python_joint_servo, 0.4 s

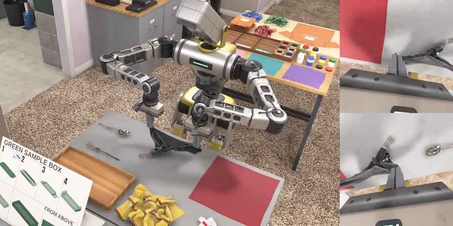R joints 82 36 -84 115 -96 94 -100, 375 -102 960, 0 0 -100, -1 -100 0, 2. L joints 78 42 -79 117 83 -96 72, 380 139 959, 0 0 -100, -1 -100 0, 2. Torso joints 432. Base. Camera 1433 566 1952, -71 -38 -59, -50 86 5
right.servo_j([1.424, 0.623, -1.465, 2.010, -1.670, 1.643, -1.751])
right.gripper.move(0.002)
left.servo_j([1.354, 0.739, -1.382, 2.037, 1.451, -1.678, 1.265])
left.gripper.move(0.002)
torso.move(0.432)
base.move(0.000, 0.000, 0.000)

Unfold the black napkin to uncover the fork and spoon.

right.servo_j([1.455, 0.602, -1.439, 2.017, -1.627, 1.675, -1.723])
right.gripper.move(0.000)
left.servo_j([1.381, 0.760, -1.355, 2.058, 1.495, -1.711, 1.266])
left.gripper.move(0.004)
